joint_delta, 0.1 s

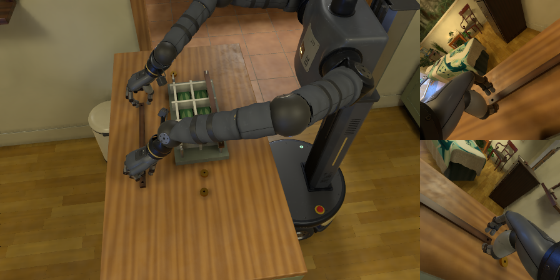R joints 98 1 -112 58 -105 55 -116, 701 41 41, 0 0 -100, 100 7 0, 26, tips 14 25 124, 24 66 126, 6 66 125, -10 42 57, -22 42 51. L joints -62 140 34 78 94 -30 43, 682 345 43, 0 0 -100, -100 -6 0, 26, tips 16 -25 125, 24 -65 126, 8 -65 126, -10 -43 56, -22 -41 51. Torso joints 646. Base. Camera 512 916 930, -4 -61 -79, -100 7 0

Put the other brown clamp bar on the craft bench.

R549560497635483526567515t500494500i500510500m500509501r500499507l501498505 L588476466606449475574516t500507500i500490500m499490500r500502507l501502506 B500500500
